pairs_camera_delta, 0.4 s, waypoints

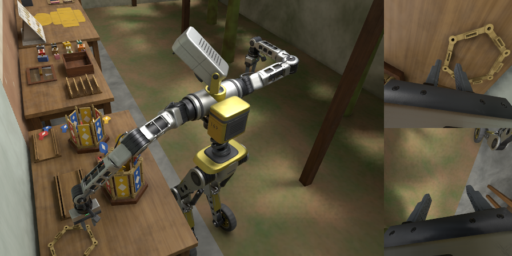R 376 -359 1958, -5 78 63, -62 47 -63, 77. L -436 411 1276, -6 77 64, -82 33 -47, 30. Base. Camera 1233, 5 -77 -63

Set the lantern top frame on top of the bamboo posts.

R: position x=+0 y=+0 z=+0 | L: position x=-2 y=+18 z=+14 rotation rx=-0.2 ry=+0.0 rz=+0.0 | base forward=+0 left=+0 turn_left=+0.0
